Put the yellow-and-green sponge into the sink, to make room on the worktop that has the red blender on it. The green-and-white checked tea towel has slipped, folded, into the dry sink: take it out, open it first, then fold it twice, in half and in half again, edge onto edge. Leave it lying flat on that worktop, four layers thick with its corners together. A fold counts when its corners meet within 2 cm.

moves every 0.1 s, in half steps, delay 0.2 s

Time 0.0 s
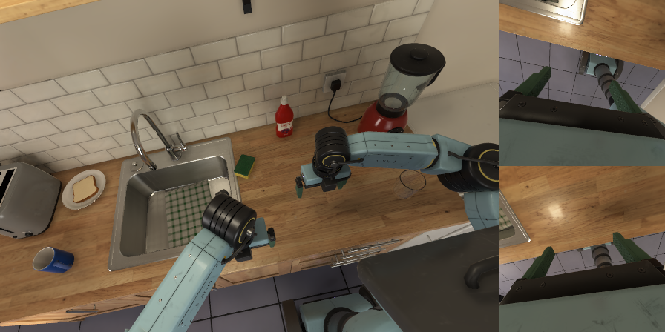C558 R530662324500600500598500519110e603619314 L479645281499600500598501519110e445602215

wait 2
L502500500500498498500
L504500498502496494500
L506502498502496490500
L508502496504494486500
L512500496504492482500
L516500494504490476500
L520498494503488472500
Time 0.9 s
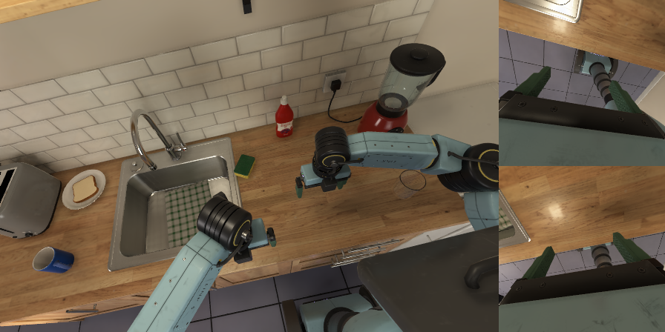C558 R530662324500600500598500519110e603619314 L480646280506600502597494522110e443605214

L524496494503486466500
L526492495503484462500
L530488497501482454500
L536478499499478444500
L540462507497474430500e476582490
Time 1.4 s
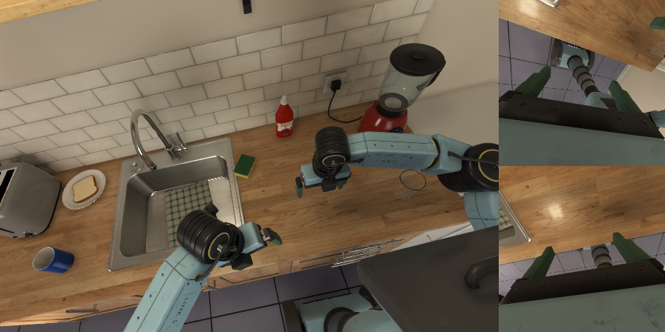C558 R530662324500600500598500519110e603619314 L486645278533594508588466533110e437617210

L540438521490470414500e480582492
L529418535482468406500e484578504
L509408550474468404500e488568512
L487406562468470407500e494558512
Re500498498 L465406573464470405500e494556518
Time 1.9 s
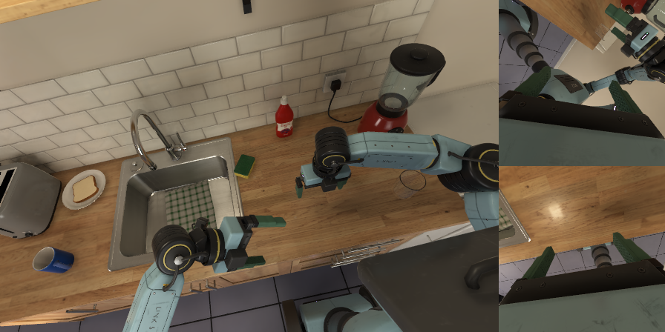C558 R530662324500600500598500519110e603619314 L496632282583552518536424554110e431638209

L442414583458472405500e494556524
L422422598452476399500e497552532
L408444610448480401500e499544536
L398468618444484403500e501540542
L394494626440488405500e503536546
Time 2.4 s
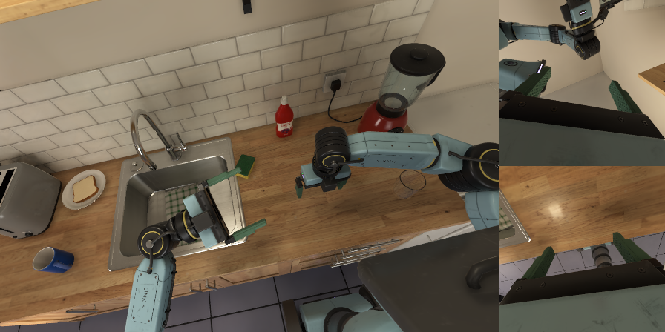C558 R530662324500600500598500519110e603618314 L485608302590479537457454578110e430652215

L397522634436492405500e505530550
L407550638434496407500e505520550
L421578640430498411500e507514554
L439600637428498417500e509510554
L460618629428500421500e511506556
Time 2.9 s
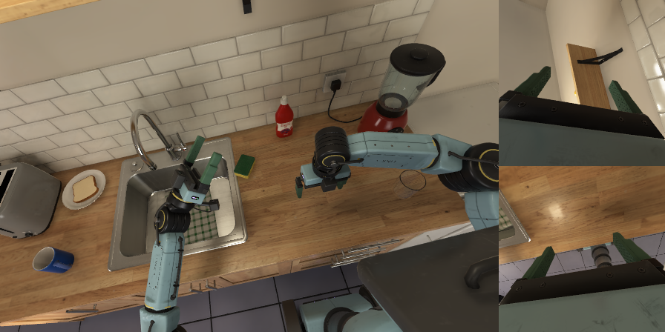C558 R530662324500600500598500519110e603619313 L458608336549445568451547573110e431661228

L480634618427500425500e513502556
L496642604427500431500
L512644586427498437500
L521642566427496443500e517486554
L527636547429494449500e517474552
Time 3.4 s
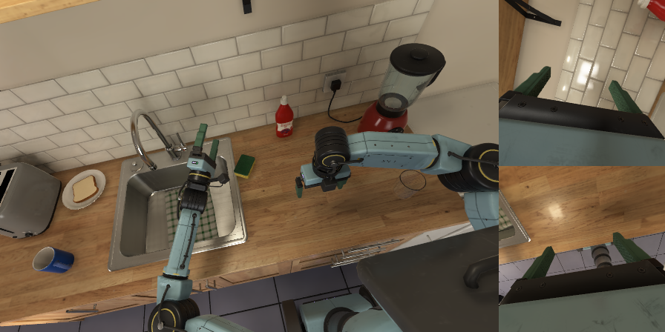C558 R530662324500600500598500519110e603619313 L449640370519478596509597521110e434662244

L527624529431492455500e517468546
L528614513433490461500e519470546
L526596501437488465500e519466540
L524580492441484467500e519462536
L518564482443482471500e519464536
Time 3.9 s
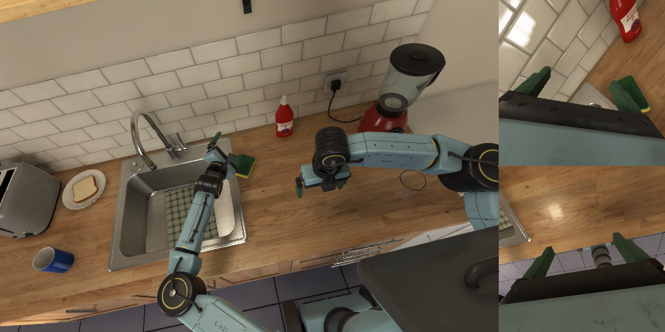C558 R530662324500600500598500519110e603619313 L457675383516533593553576464110e439656257

Re500496500 L512548476448480475500e521462532
L507532472452478477500e519460526
Re500506500 L505518470456476479500e518460524
L503504470460476481500e518462522
L501498472464478485500e518466518
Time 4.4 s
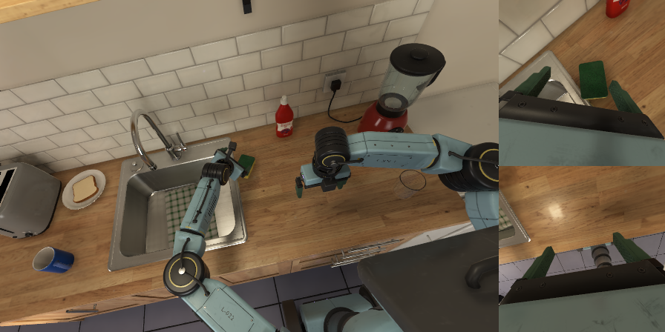C558 R530662324500600500598500519110e603618314 L461691378517570569578534447110e444646266

L500490476472480487500e514470514
L500492478478482490500e512474512
L500490482482486492500e510478508
L502490488486490494500e508486506
L500494492490494496500e506492504
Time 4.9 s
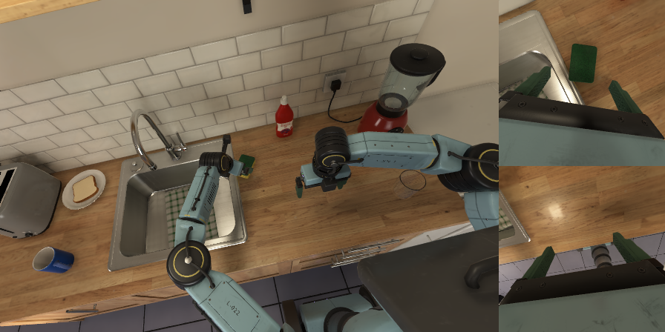C558 R530662324500600500598500519110e603619314 L462691371517585549590506458110e448637270

L500498496
hold
hold
L502514508500500500482
L506530516
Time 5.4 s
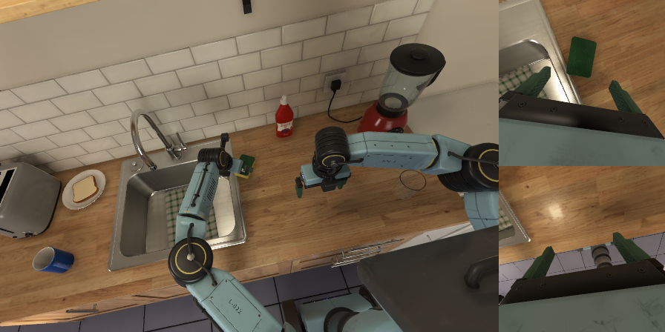C558 R530662324500600500598500519110e603619314 L462689369518588543593500462110e449635271

L508544524
L509552530
L511554530
L511550526
L506540522
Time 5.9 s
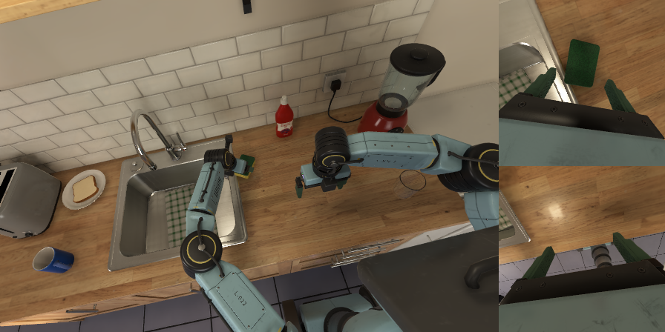C558 R530662324500600500598500519110e603619314 L463698374518588543593500462092e453640276

L506532518
L506528516
L506526514
L504516508
hold
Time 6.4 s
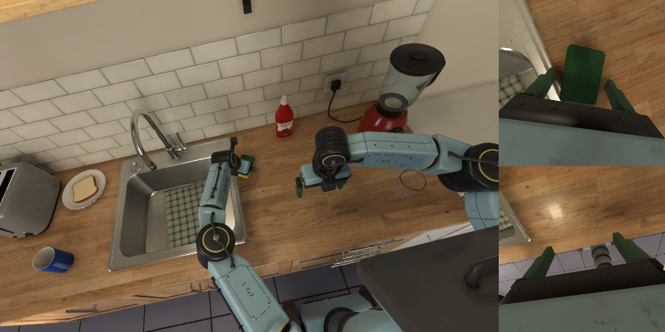C558 R530662324500600500598500519110e603619314 L465709380518588543593500462092e459648283

L498500500
hold
hold
L502502500500500500460
L502502500500500500460
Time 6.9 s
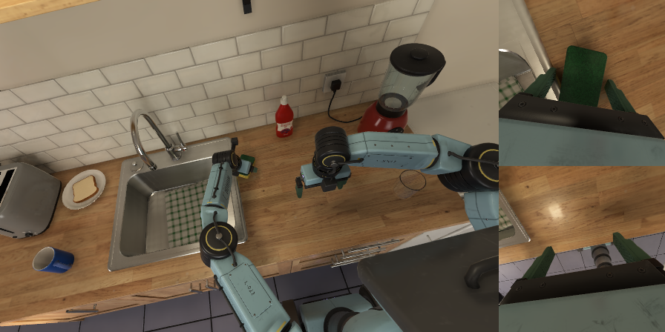C558 R530662324500600500598500519110e603619314 L466711381518588543593500462092e460649284

L500504500500500500460
L500502500500498500469
Re498500500 L500500500e500492500
hold
hold
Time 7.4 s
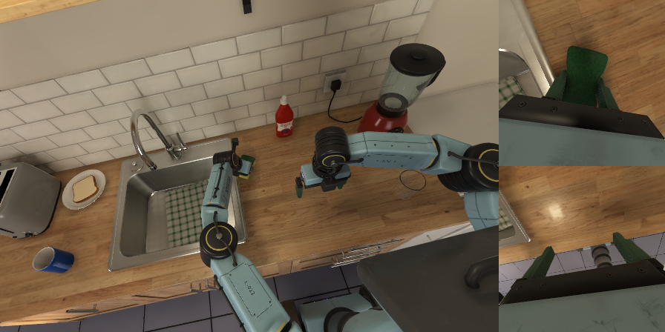C558 R530662324500600500598500519110e603619314 L466711381517588543593500463049e460649284

hold
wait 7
R514500502500500500460 L496480496
R530500503500500500460 L490458488
R544500505500500500460 L482440478
R554502507500500500460 L471434471500498500500
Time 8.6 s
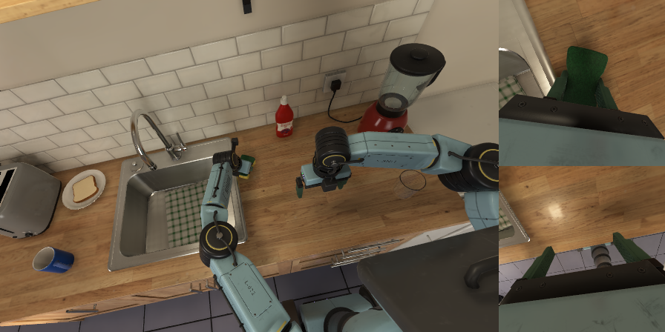C558 R531662324500600500598500519105e604619314 L466710381517588543593500463048e460648283

R562502509500500500468 L455450459500488496500e457466453
R566500509 L441474447500476492500e449472441
R568500509 L429490437500468490500
R566502507 L423502433500468490500
R566502509 L427520435500470492500
